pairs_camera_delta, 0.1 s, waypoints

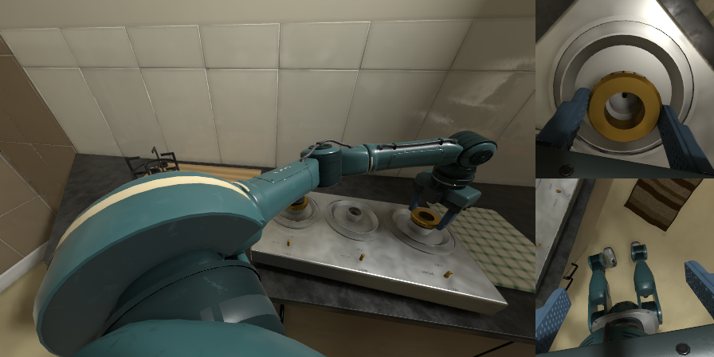R 377 10 12, 0 83 56, 50 49 -72, 110. L 443 103 497, 13 79 60, 35 53 -77, 65. Base. Head 60 34. Camera 494, 0 -83 -56

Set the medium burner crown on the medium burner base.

R: position x=+0 y=+0 z=+0 | L: position x=+0 y=+2 z=+1 rotation rx=-0.9 ry=-1.2 rz=+1.7 grip=-5 | base forward=+0 left=+0 turn_left=+0.0 | head pan=-0.3 tilt=+0.0
